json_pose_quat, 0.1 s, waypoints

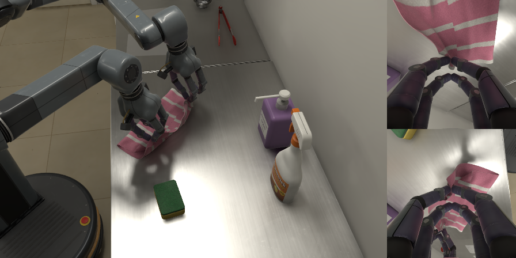R 532 338 982, 10 20 -97, -94 -31 -16, 0, tips 22 -9 177, 22 9 177, -22 8 177, -22 -6 178. L 521 546 974, 18 13 -98, -97 19 -15, 0, tips 22 7 177, 22 -12 177, -22 -7 178, -22 6 178. Camera 1036 -144 1791, -39 52 -76, 80 59 0
{"right": {"position": [0.532, 0.338, 0.982], "rotation": [0.112, -0.808, 0.579, 0.019], "gripper": 0.000, "thumb": [0.022, -0.009, 0.177], "index": [0.022, 0.009, 0.177], "middle": [-0.022, 0.008, 0.177], "ring": [-0.022, -0.006, 0.178]}, "left": {"position": [0.521, 0.546, 0.974], "rotation": [0.111, -0.637, 0.763, -0.008], "gripper": 0.000, "thumb": [0.022, 0.007, 0.177], "index": [0.022, -0.012, 0.177], "middle": [-0.022, -0.007, 0.178], "ring": [-0.022, 0.006, 0.178]}}

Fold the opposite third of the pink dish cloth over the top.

{"right": {"position": [0.500, 0.333, 0.976], "rotation": [0.103, -0.921, 0.375, 0.023], "thumb": [0.022, 0.004, 0.171], "index": [0.022, -0.010, 0.168], "middle": [-0.022, -0.013, 0.167], "ring": [-0.022, 0.014, 0.168]}, "left": {"position": [0.507, 0.539, 0.972], "rotation": [0.154, -0.442, 0.883, -0.014], "thumb": [0.022, -0.007, 0.171], "index": [0.022, 0.008, 0.168], "middle": [-0.022, 0.013, 0.168], "ring": [-0.022, -0.015, 0.167]}}
